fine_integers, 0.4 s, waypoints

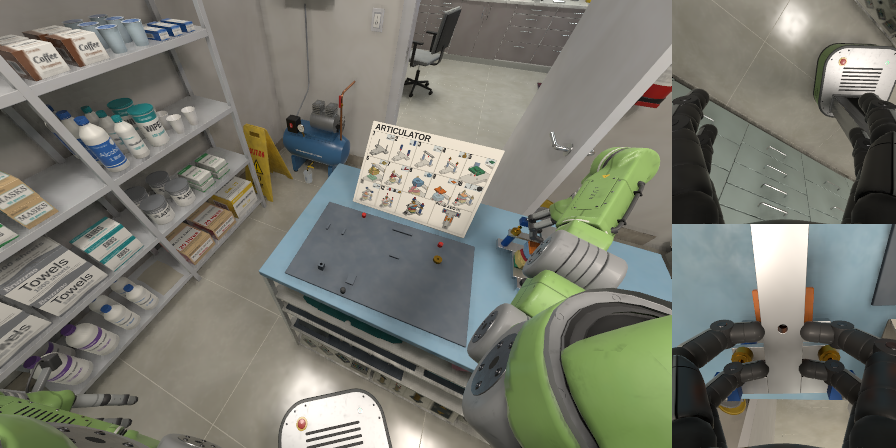R 411 -676 124, -2 0 -100, 55 84 -1, 27, tips 20 -22 129, 18 21 130, -18 20 130, -18 -22 130. L 202 461 87, 0 0 -100, 0 -100 0, 126, tips 18 74 147, 18 -74 147, -18 -74 147, -18 74 147. Base. Head -10 50. Camera 108 -15 694, 63 -11 -77, -17 -98 0
41088,-67620,12442,-8959,-29965,118,2667,1972,-2204,12949,1842,2063,13000,-1842,2048,13002,-1842,-2159,12980,20227,46090,8675,-31413,-2,31,12610,1842,7400,14657,1842,-7408,14653,-1842,-7408,14653,-1842,7408,14654,0,0,0,-1738,8774

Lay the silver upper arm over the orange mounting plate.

41256,-67630,12360,-8743,-30197,77,1157,1870,-463,11905,1942,-637,11300,-1742,-652,11502,-1742,641,11280,20226,46077,8679,-31425,-2,42,12610,1842,7402,14656,1842,-7410,14652,-1842,-7410,14652,-1842,7410,14652,-10,-17,-1,-1733,8774
